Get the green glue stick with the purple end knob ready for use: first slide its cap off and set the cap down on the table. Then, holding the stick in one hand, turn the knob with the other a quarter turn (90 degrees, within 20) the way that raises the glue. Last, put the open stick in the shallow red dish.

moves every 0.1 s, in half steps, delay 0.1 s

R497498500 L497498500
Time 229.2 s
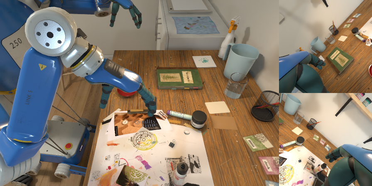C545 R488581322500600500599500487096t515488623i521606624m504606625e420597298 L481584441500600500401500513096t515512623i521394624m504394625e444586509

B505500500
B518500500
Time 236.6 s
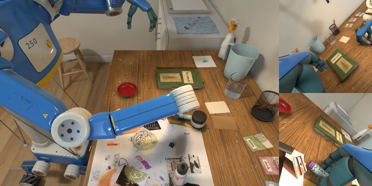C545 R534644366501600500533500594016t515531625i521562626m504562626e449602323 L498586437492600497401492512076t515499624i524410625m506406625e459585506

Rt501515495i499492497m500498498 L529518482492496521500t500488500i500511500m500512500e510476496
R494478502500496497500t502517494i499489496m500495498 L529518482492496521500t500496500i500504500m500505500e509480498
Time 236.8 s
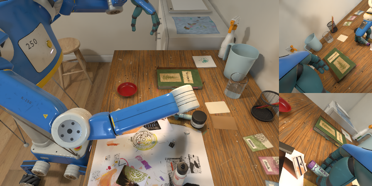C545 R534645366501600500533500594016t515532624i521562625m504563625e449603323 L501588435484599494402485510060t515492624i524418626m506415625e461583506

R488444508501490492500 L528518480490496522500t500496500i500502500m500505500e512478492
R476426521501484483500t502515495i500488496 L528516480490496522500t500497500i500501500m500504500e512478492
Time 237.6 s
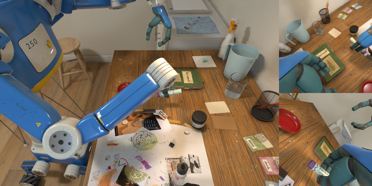C545 R522627382528596503505495600014t515533623i522561625m504563625e444607318 L513596427455587482411455509042t515481624i524425625m506424625e466575501

R446484563502472472500 L524520482492496521500m500498500
R446486563500472470500 L522522480492496521500t500501500
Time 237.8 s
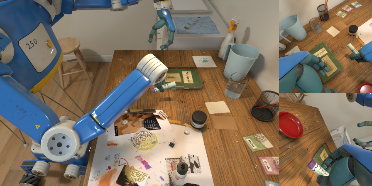C545 R517626388537592507494495600014t515533623i522561625m504563625e441610318 L516598425448583478415449509045t515483624i524423625m507423625e468576498

R448486562500472473500 L521522481492496521500
R446488563500472473500 L514524482492496521500
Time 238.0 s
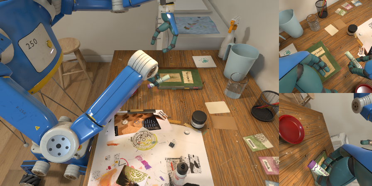C545 R511624397548587512482496598014t515533623i522561625m504563625e439614318 L518601423440576474420441510047t515484624i524423625m506422625e470578492

R448488565502472472500 L504524483492496518500
R451488559500474473500 L492522485493498514500
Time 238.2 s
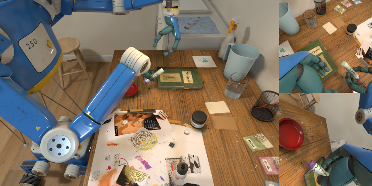C545 R507623402553583516474498597014t515533623i522561625m504563625e438614319 L519603421437572472423436510047t515484624i524423625m506422625e471579491

R457488551501478477500 L485520489496498511500
R469490535501484483500 L483514493498498507500
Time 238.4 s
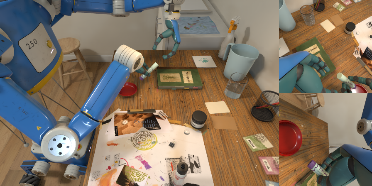C545 R502622410560577522464501593014t515533623i522561625m504563625e437617320 L518606420433568470427432511047t515484624i524423625m506422625e471581489

hold
R494498502 L496498498
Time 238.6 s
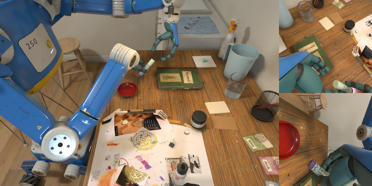C545 R500621412562574524461503592014t515533623i522561625m504563625e437617321 L517607419432567469428431511047t515484624i524423625m506422625e471582489

hold
hold
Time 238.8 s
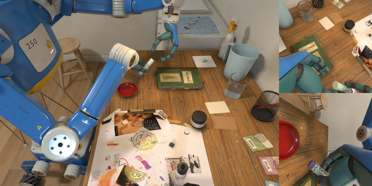C545 R500622412562574525461503592014t515533623i522561625m504563625e437617321 L517607419432567469428431511047t515484624i524423625m506422625e471582489

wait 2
L496496498
L496494498
hold
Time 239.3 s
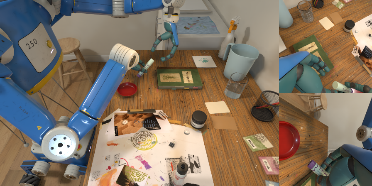C545 R500622412562574525461502592014t515533623i522561625m504563625e437617321 L517607419432567469428432511047t515484624i524423625m506422625e471582489

R497496500
hold
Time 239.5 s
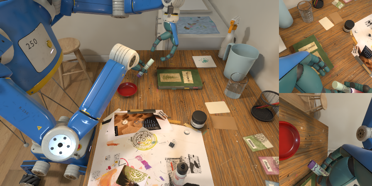C545 R500622412562575525461502592014t515533623i522561625m504563625e437617321 L516607419432567469428432511047t515484624i524423625m506422625e471582489

hold
L482510495499498499500t500495500i500505500m500505500
L467524489496496496500
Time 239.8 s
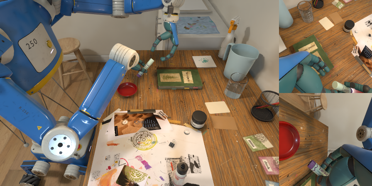C545 R500622412562575525461502592014t515533623i522561625m504563625e437617321 L516608419432567469428432511045t515483624i524423625m506423625e470583490

L463528488t500495500m500505500
L469522490499498499500t500496500m500501500
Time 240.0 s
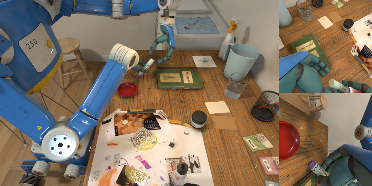C545 R500622412562575525461502592014t515533623i522561625m504563625e437617321 L513610418434567467426433511039t515480624i524427625m506426625e469585491

L483512493t500501500
Lt500495499i500503499m500503499
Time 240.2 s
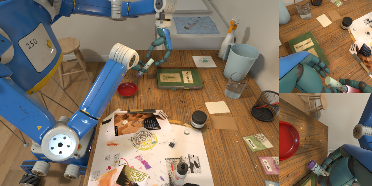C545 R500622412562574525461502592014t515533623i522561625m504563625e437617321 L510613417434568467426433511036t515479624i524428625m506427625e467587493

Lt500501500i500501500m500501500
Rt503515496m500494498 Lt500500501i500499500
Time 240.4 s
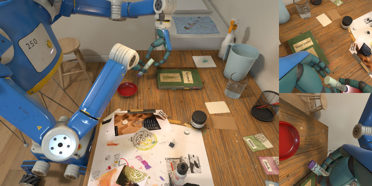C545 R500622412562575525461502592014t515533623i522561625m504563625e437617321 L510613417434567467426433510033t515477624i524429625m506429625e467588493

Lt500502501i500499501
L496498498t500489500i500511500m500511500
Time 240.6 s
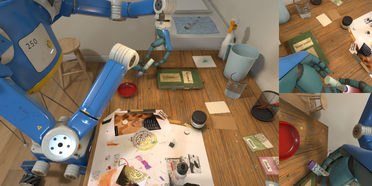C545 R500622412562575525461502592014t516533624i522561625m504562624e437617321 L510613417434567467426433510035t515479625i524428625m506428625e467588493

L493500498500498500500t500486499m500512500
L492502497i500512500m500512500
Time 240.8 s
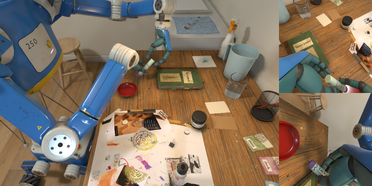C545 R500622412562575525461502592014t516532624i522561625m504562624e437617321 L510613417434567467426433510026t515474625i524433626m506433625e467588493

Lt500496499i500502499m500500499
Lt501494497i499503498m500500498
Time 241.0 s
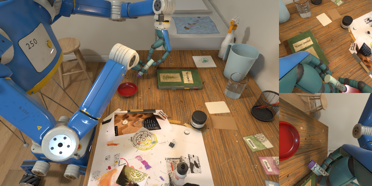C545 R500622412562575525461502592014t517532624i522561625m504562624e437617321 L509613416434567466426433510014t515468624i524437626m506440625e467588493

Lt501489496i498505497m500501497
hold
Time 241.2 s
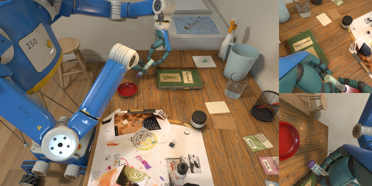C545 R500622412562574525461502592014t517532624i522561625m504562624e437617321 L509614416434567466426433510014t515466623i524437625m506438624e467588493

Li499507498m500503499
L500496500t501494499i499506499m500502500
L501494501
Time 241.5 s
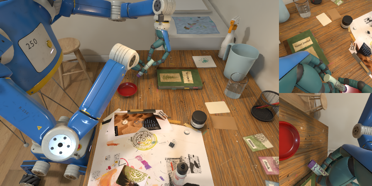C545 R500622412562575525461502592014t517532624i522561625m504562624e437617321 L509614416434567466426433510013t515466623i524437625m506439623e467588493

Rt501516494m501496498 L503492503
L505488503t501492498i499507498
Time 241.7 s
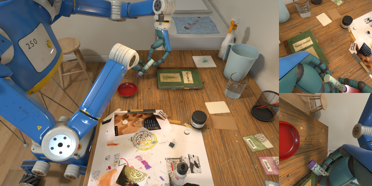C545 R500622412562574525461502592014t516532624i522561625m504562624e437617321 L509613417434567466426433510014t515467624i524437625m506439624e467588493

L511484506
L515478508t502490497i499507498m500503499
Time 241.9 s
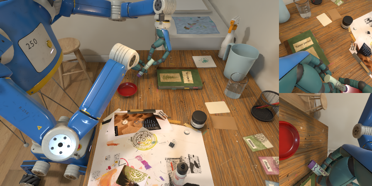C545 R500621412562574525461502592014t516532624i522561625m504562624e437617321 L510613417434567466427433510014t515467624i524437625m506439624e467588493

L519474510t502488497i499508498m500504499
L522472513t502487496m500505499
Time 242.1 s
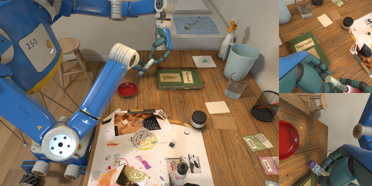C545 R500621412562574525461502592014t515533624i522561625m505562624e437617321 L511611418434567466426433510013t515466624i524438625m506439624e467587493

L516478510t500494498m500503499
Lt500496499i500502500m500502500
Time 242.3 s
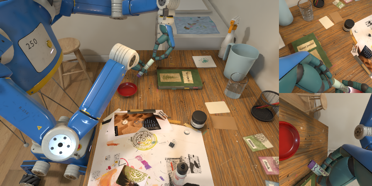C545 R500622412562575525461502592014t516533624i522561625m505562624e437617321 L514608419434567466426433510000t517456621i523444624m506443623e469584492

Lt499508503i501496501m500497502
Lt500503501i500499500m500499501
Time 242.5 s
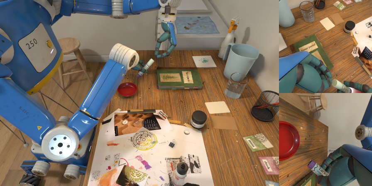C545 R500622412562575525461502592014t516533624i522561625m505562624e437617321 L515608420434567466426433510000t516455621i523444624m506444623e469584492

Lt499506502i500498501m500498501
Lt500501500i500501500m500501500
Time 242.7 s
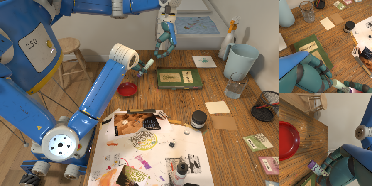C545 R500622412562575525461502592014t516533624i522561625m505562624e437617321 L515608420434567466426433510002t516460622i523443624m506442624e469584492

L495500497t500505501i500497501m500497501
L492504494501502499500t500512502i501490501m500490501
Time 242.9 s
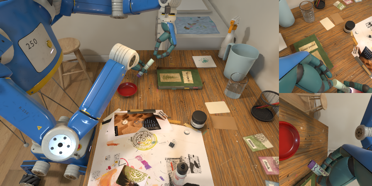C545 R500622412562575525461502592014t516533624i522561625m505562624e437617321 L515608419434567466426433510003t516461623i523443625m506442624e469584492

L488508492t499517502i501486501m500486501
L485512489503502500500i500488500
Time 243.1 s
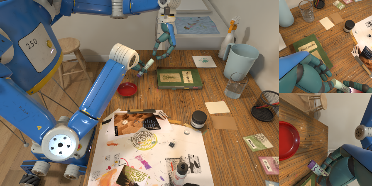C545 R500622412562575525461502592014t516533624i522561625m505562624e437617321 L514609419434568467426433510015t516467624i524437625m506437625e469584492

L481516487
L478518487t500504500
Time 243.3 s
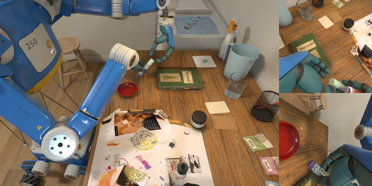C545 R500622412562575525461502592014t516533624i522561625m505562624e437617321 L513610418434568468426433510032t515476625i524429625m506429625e469585492

L478516490m500499500
L482512492
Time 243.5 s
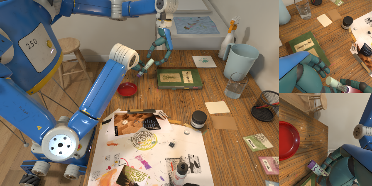C545 R500622412562575525461502592014t516533624i522561625m505562624e437617321 L510612417434568468426433510035t515478625i523428625m506428625e468587492

L488506495
hold
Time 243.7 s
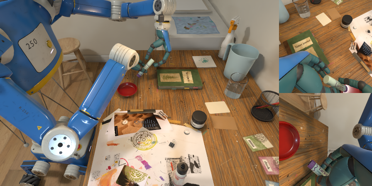C545 R500622412562574525461502592014t516533624i522561625m505562624e437617321 L509614416434568468426433510036t515479625i523428625m506428625e467588492

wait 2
Lt500487500i500511500m500512500
hold
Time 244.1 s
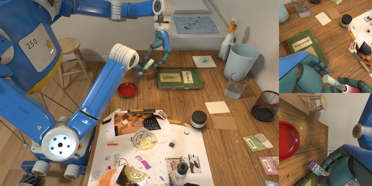C545 R500622412562574525461502592014t516533624i522561625m505562624e437617321 L509614416434568468426433510036t515479625i523428625m506428625e467588493

Lt500488500i500511500m500512500
Lt501496499i500501500m500502499
